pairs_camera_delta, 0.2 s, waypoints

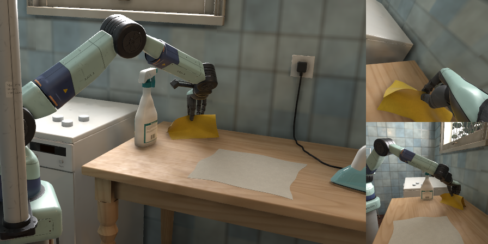R 32 -24 1684, -7 88 47, -14 -47 87, 0, tips 15 37 125, 21 50 126, 8 49 126, -12 47 122, -28 49 109. Camera 489, 4 -97 -26

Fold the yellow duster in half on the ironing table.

position x=+9 y=+10 z=-56 rotation rx=+13.0 ry=-0.1 rz=+2.3 thumb thumb_x=+4 thumb_y=+35 thumb_z=-18 index index_x=-1 index_y=-20 index_z=-9 middle middle_x=-3 middle_y=-10 middle_z=-6 ring ring_x=+0 ring_y=+1 ring_z=+0 little little_x=+0 little_y=+0 little_z=+0
